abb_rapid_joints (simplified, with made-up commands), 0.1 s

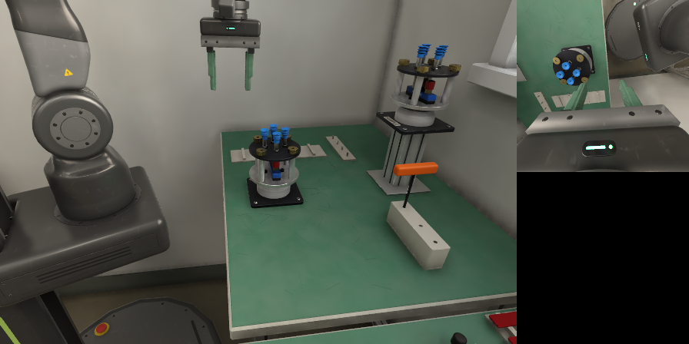R joints -6 5 106 2 71 117, 361 -28 1102, -4 2 -100, -93 37 5, 60. Torso joints 490. Base. Camera 119 -612 1259, 40 76 -51, 88 -47 -1
MoveAbsJ [-6.1,5.1,106.0,1.5,71.3,117.3], v10, fine, tool0;
g_MoveTo 60.2;
Set_torso [490.2];
Set_base [0.0,0.0,0.0];

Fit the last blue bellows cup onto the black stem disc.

Stop;
